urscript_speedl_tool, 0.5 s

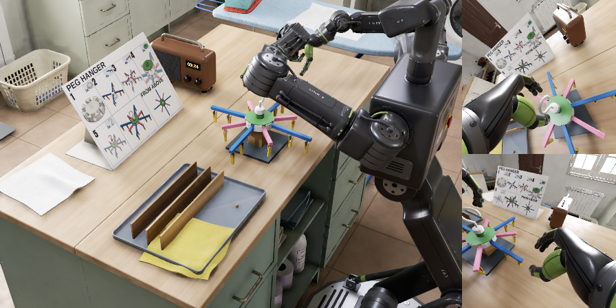R 218 990 1802, -26 86 -43, -93 -9 36, 38, tips 15 20 124, 24 73 125, 7 74 125, -9 40 66, -21 39 60. L 94 942 1605, 0 100 0, 93 0 -36, 52, tips 15 -13 124, 24 -80 125, 7 -81 125, -10 -40 66, -22 -39 59. Base. Camera 1162, 0 60 80, 100 0 0

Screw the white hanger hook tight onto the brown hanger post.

speedl(in_tool([-0.001, 0.000, 0.000, 0.00, 0.00, 0.00]), a=5) # right
rq_move(152) # right
set_thumb([0.000, 0.000, 0.000]) # right
set_index([0.000, 0.000, 0.000]) # right
set_middle([0.000, 0.000, 0.000]) # right
set_ring([0.000, 0.000, 0.000]) # right
set_little([0.000, 0.000, 0.000]) # right
speedl(in_tool([0.000, 0.000, -0.002, 0.00, -0.01, -1.19]), a=5) # left
rq_move(178) # left
set_thumb([0.000, -0.024, -0.001]) # left
set_index([0.000, 0.024, 0.000]) # left
set_middle([0.000, 0.023, -0.002]) # left
set_ring([0.000, 0.000, 0.000]) # left
set_little([0.000, 0.000, 0.000]) # left
set_base([0.000, 0.000, 0.000])
